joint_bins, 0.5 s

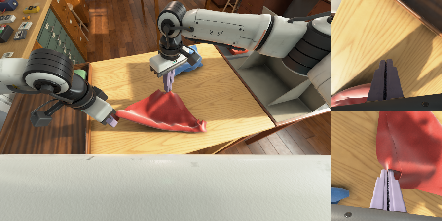R joints 87 12 -91 81 -93 86 -150, 489 -8 89, 2 3 -100, -63 78 1, 2. L joints 84 58 -92 136 -101 84 -134, 329 195 86, 7 -4 -100, 53 85 0, 2. Torso joints 353. Base. Head 0 60. Camera 137 0 505, 50 0 -87, 0 -100 0

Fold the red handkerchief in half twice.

141 144 142 152 138 135 152 2 146 140 148 129 155 139 117 0 128 128 128 128 128 128
